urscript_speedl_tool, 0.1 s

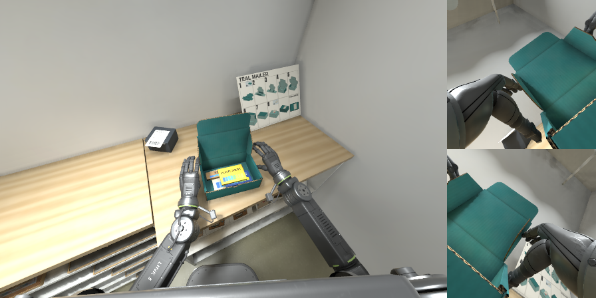R 131 473 386, -45 47 76, -24 -88 40, 81, tips 13 -11 103, 18 90 104, 3 89 105, -11 90 102, -23 88 86. L -100 471 315, -2 47 88, 1 88 -47, 81, tips 12 11 103, 18 -83 106, 3 -89 105, -11 -90 102, -24 -88 86. Base. Head -3 48. Camera 1445, 0 74 67, 100 0 0

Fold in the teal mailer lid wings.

speedl(in_tool([0.000, 0.000, 0.000, 0.00, 0.00, 0.00]), a=5) # right
rq_move(0) # right
set_thumb([0.000, 0.000, 0.000]) # right
set_index([0.000, 0.000, 0.000]) # right
set_middle([0.000, 0.000, 0.000]) # right
set_ring([0.000, 0.000, 0.000]) # right
set_little([0.000, 0.000, 0.000]) # right
speedl(in_tool([0.000, 0.000, 0.000, 0.00, 0.00, 0.00]), a=5) # left
rq_move(0) # left
set_thumb([0.000, 0.000, 0.000]) # left
set_index([0.000, 0.000, 0.000]) # left
set_middle([0.000, 0.000, 0.000]) # left
set_ring([0.000, 0.000, 0.000]) # left
set_little([0.000, 0.000, 0.000]) # left
set_base([0.000, 0.000, 0.00])
set_head([0.00, 0.00])
